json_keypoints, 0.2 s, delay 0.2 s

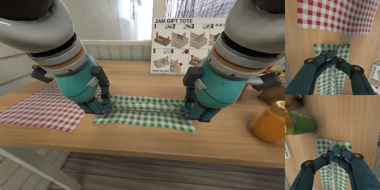R 392 -96 49, 41 0 -91, -91 0 -41, 0, tips 0 -3 142, 12 7 145, -12 2 144. L 392 130 46, 42 0 -91, 91 0 42, 0, tips 0 6 144, 12 -3 146, -12 -3 145. Base. Head 5 35. Camera 196 8 219, 82 7 -57, 9 -100 0
{"right": {"points": [342.5, -95.6, 157.8, 401.2, -95.7, 52.7, 383.0, -95.7, 44.4], "thumb": [0.0, -3.0, 141.9], "index": [11.5, 6.9, 144.9], "middle": [-11.5, 1.8, 143.9]}, "left": {"points": [341.0, 129.3, 155.0, 400.7, 129.6, 50.4, 382.6, 129.7, 42.0], "thumb": [0.0, 5.8, 144.2], "index": [11.5, -2.8, 145.6], "middle": [-11.5, -3.5, 145.1]}, "base": [0.0, 0.0, 0.000], "head": [0.089, 0.612]}

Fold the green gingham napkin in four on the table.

{"right": {"points": [342.4, -95.7, 157.8, 401.2, -95.8, 52.7, 383.0, -95.8, 44.4], "thumb": [0.0, 19.8, 126.7], "index": [11.5, -15.2, 132.8], "middle": [-11.5, -14.0, 133.2]}, "left": {"points": [341.0, 129.5, 155.0, 400.7, 129.8, 50.4, 382.6, 129.9, 42.0], "thumb": [0.0, -22.5, 125.4], "index": [11.5, 18.9, 132.4], "middle": [-11.5, 17.9, 133.0]}}
